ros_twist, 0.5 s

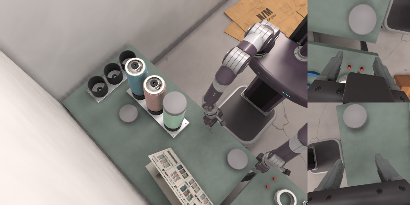R 451 -74 217, -1 42 -91, 100 0 -1, 72. L 453 216 226, 0 0 -100, -100 0 0, 72. Base. Camera 909 -19 1574, -22 -27 -94, -71 70 -4

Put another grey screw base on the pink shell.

right_twist: {linear: {x: 0.002, y: 0.005, z: -0.170}, angular: {x: 0.00, y: 0.00, z: 0.00}}
right_gripper: {position: 0.072}
left_twist: {linear: {x: -0.001, y: -0.001, z: -0.167}, angular: {x: 0.00, y: 0.00, z: 0.00}}
left_gripper: {position: 0.072}
cmd_vel: {linear: {x: 0.000, y: 0.000}, angular: {z: 0.000}}
